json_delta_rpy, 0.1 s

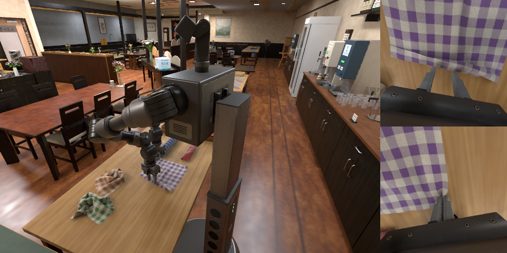R 434 -82 13, 0 0 -100, 98 19 0, 2. L 303 122 26, 0 1 -100, -100 3 0, 39. Base. Camera -363 745 841, 48 -76 -45, -84 -54 0

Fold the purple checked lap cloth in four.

{"right": {"grip": 0.00}, "left": {"position": {"x": -0.7, "y": -0.1, "z": -2.7}, "rotation": {"roll": 0.0, "pitch": 0.0, "yaw": -0.3}, "grip": 0.37}}
